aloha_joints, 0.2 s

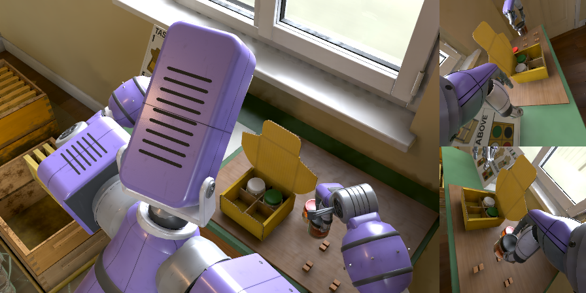R joints 79 43 -51 120 62 -75 12, 472 -70 157, 0 0 -100, 64 77 0, 28, tips 15 17 124, 15 75 126, 7 45 63, -10 42 56. L joints 41 57 2 108 87 -86 -39, 440 310 149, 0 0 -100, -51 86 0, 36, tips 15 -12 125, 15 -82 126, 6 -43 74, -10 -40 66. Torso joints 413. Base. Camera -141 -379 1071, 47 51 -72, 74 -67 0
[0.711, 0.999, 0.035, 1.892, 1.525, -1.504, -0.684, 0.37, 0.015, -0.012, 0.125, 0.015, -0.082, 0.126, 0.006, -0.043, 0.074, -0.010, -0.040, 0.066, 1.371, 0.755, -0.887, 2.092, 1.081, -1.311, 0.211, 0.30, 0.015, 0.017, 0.124, 0.015, 0.075, 0.126, 0.007, 0.045, 0.063, -0.010, 0.042, 0.056, 0.413, 0.000, 0.000, 0.000]

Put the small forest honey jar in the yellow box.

[0.710, 0.999, 0.036, 1.892, 1.525, -1.503, -0.685, 0.37, 0.015, -0.012, 0.125, 0.015, -0.082, 0.126, 0.006, -0.044, 0.074, -0.010, -0.040, 0.066, 1.383, 0.673, -0.927, 2.127, 1.007, -1.359, 0.306, 0.13, 0.016, 0.037, 0.120, 0.017, 0.054, 0.120, 0.007, 0.045, 0.063, -0.010, 0.042, 0.057, 0.413, 0.000, 0.000, 0.000]
